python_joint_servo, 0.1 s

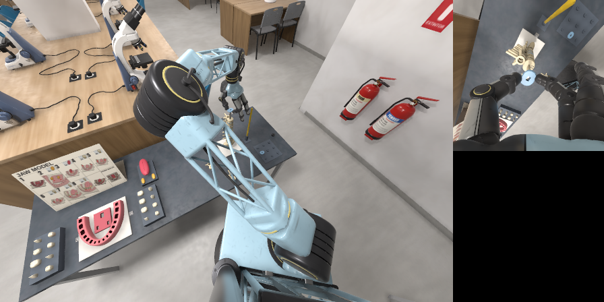R joints -70 52 -71 96 53 72 101, 681 301 400, 1 1 -100, -40 -91 -1, 25, tips 0 -26 175, 30 97 176, 0 23 177, -30 95 176. Torso joints 580. Camera 9 215 998, 54 9 -84, 16 -99 0
arm.servo_j([-1.221, 0.914, -1.248, 1.668, 0.921, 1.251, 1.757])
arm.gripper.move(0.025)
arm.move_thumb(0.000, -0.026, 0.175)
arm.move_index(0.030, 0.097, 0.176)
arm.move_middle(0.000, 0.023, 0.177)
arm.move_ring(-0.030, 0.095, 0.176)
torso.move(0.580)

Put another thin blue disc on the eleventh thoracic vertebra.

arm.servo_j([-1.218, 0.920, -1.237, 1.675, 0.928, 1.238, 1.752])
arm.gripper.move(0.010)
arm.move_thumb(0.000, -0.013, 0.171)
arm.move_middle(0.000, 0.004, 0.170)
arm.move_ring(-0.030, 0.096, 0.176)
